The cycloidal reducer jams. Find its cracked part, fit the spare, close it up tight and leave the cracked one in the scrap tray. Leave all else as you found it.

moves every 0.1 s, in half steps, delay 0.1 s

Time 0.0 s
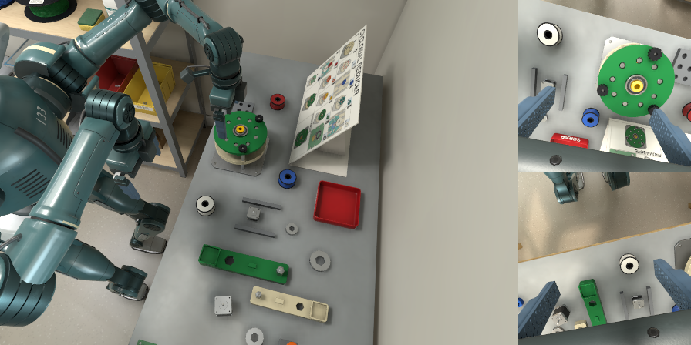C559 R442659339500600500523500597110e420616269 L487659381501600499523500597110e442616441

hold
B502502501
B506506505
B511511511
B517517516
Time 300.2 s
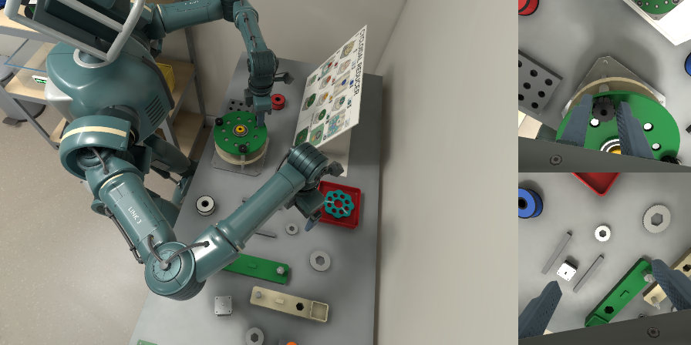C559 R528679326500600500560500420106e470638280 L507693408500600499526499403030e487643482

L500500500500392500500e498488502
L500500500500392500500
L500498500500392500500
L500498500500392500500
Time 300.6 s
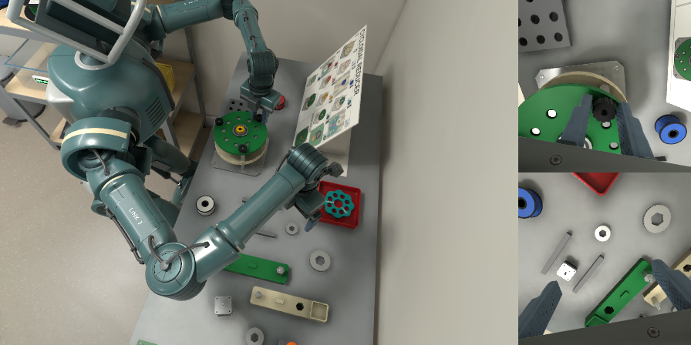C559 R528680326500600500560500420106e471639280 L507693408500600499589499454030e487641482

L500500500500392500500
L500500500500392500500e500492500
L500500500500394500500
L498502500500392500500
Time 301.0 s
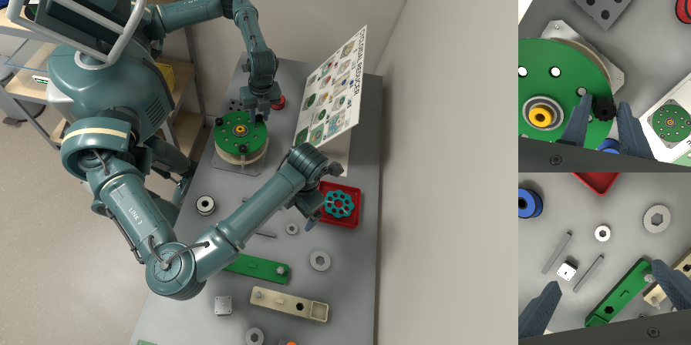C559 R528679326500600500560500420106e471639280 L507692408500600499594500535030e487640482

L500502500500392500500e498490502
L500500500500392500500
L500498500500392500500
L500500500500392500500
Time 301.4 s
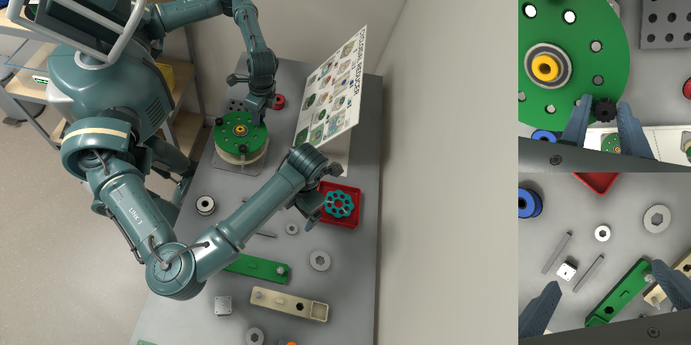C559 R528680326500600500560500420106e471639280 L507693408500600499538500592030e487638481

L500500500500392500500e500492500
L500500500498392500500
L500500500500392500500e498488502
L500502500500392500500
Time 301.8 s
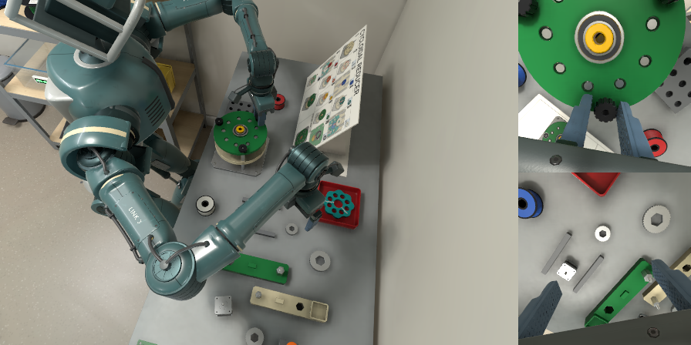C559 R528679326500600500560500420106e471638280 L507692408500600499458501591030e486637482

L500498498500392500500
L500500500500392500500e498488500
L500500502500400500500
L500500500500438500500
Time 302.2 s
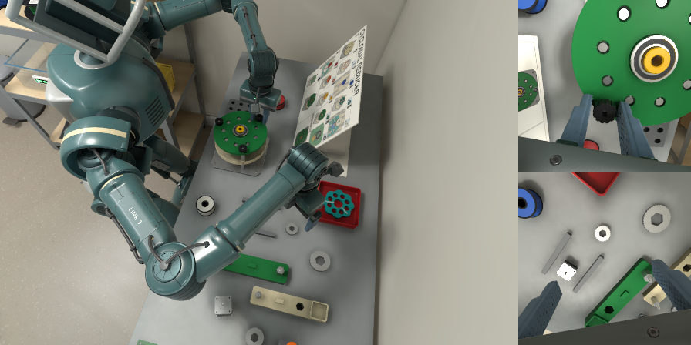C559 R528679326500600500560500420106e471639280 L507693408500600499405500530030e486634481

L500500500
hold
hold
L500500500500500500489
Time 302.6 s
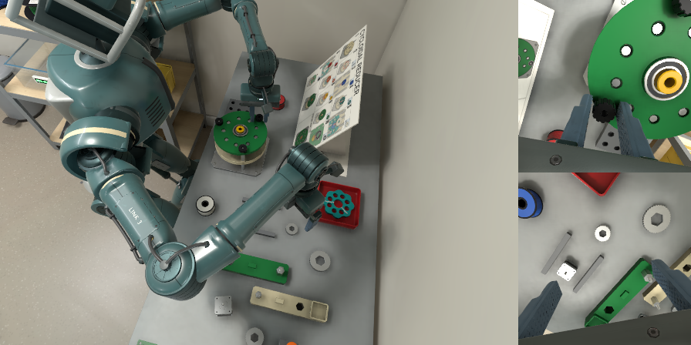C559 R528679326500600500560500420106e471639280 L507693408500600499400500503030e486634481

hold
hold
hold
L500500500500508500500
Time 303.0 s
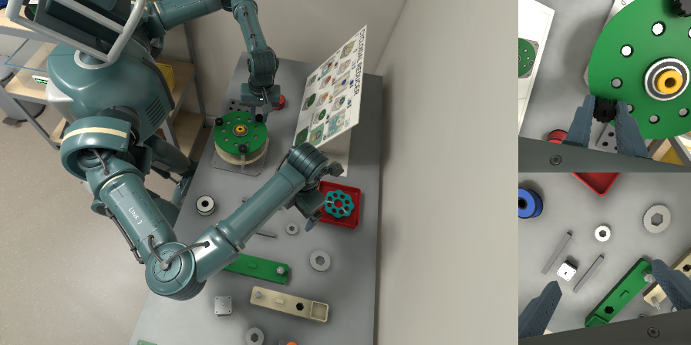C559 R528679326500600500560500420106e471639280 L507693408500600499400500503024e486634481

L500500500500546500494
L500500500500586500500
L500500500500604500500e502508500
L500500500500608500500
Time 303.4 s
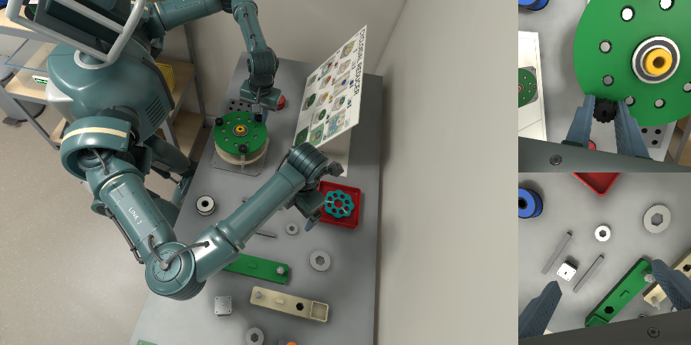C559 R528679326500600500560500420106e471639280 L507693408500600499411500546024e486635481

L500500500500608500500
L500500500500608500500e500506500
L500500500500608500500
L500500498500608500500
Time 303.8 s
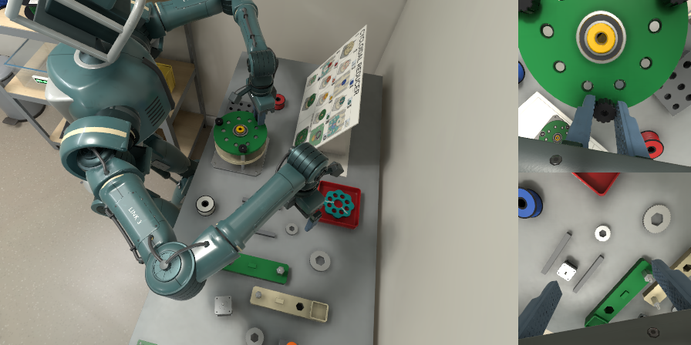C559 R528680326500600500560500420106e470639280 L507693409500600499473501596024e486637482

L500500498500608500500e502508498
L500500498500608500500
L500500498500610500500
L500500498500610500500e500504500
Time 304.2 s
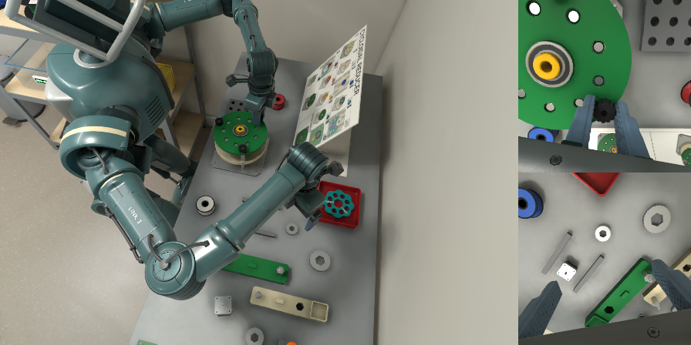C559 R528679326500600500560500420106e471638280 L507693409500600499553500585024e487639482

L500500498500608500500
L500500498500608500500
L500500498500608500500
L500500498500608500500e500500500
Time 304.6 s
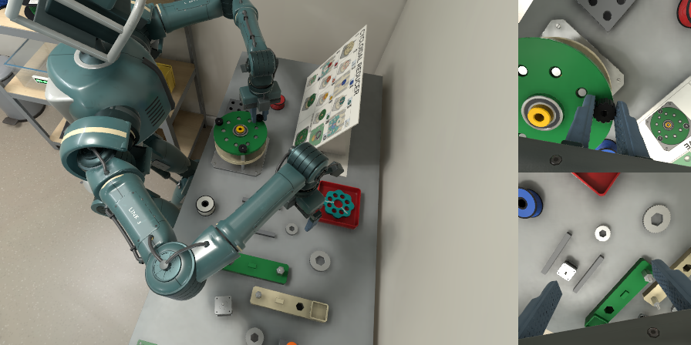C559 R528679326500600500560500420106e470639280 L507693409501600499598500518024e487641482

L498500498500608500500
L498500498500608500500
L498500498500608500500
L498500498502608500500e500500498
